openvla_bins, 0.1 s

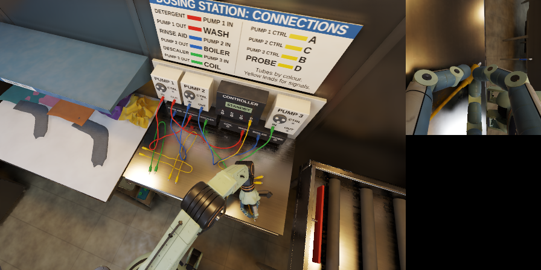R 240 384 915, 23 93 29, -73 36 -58, 7, tips 0 -13 145, 7 4 143, -11 9 146. Base. Camera 1909, -2 -48 -88

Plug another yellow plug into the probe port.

128 128 128 128 128 128 0 128 128 128 128 128 128 128 128 128 128 128 128
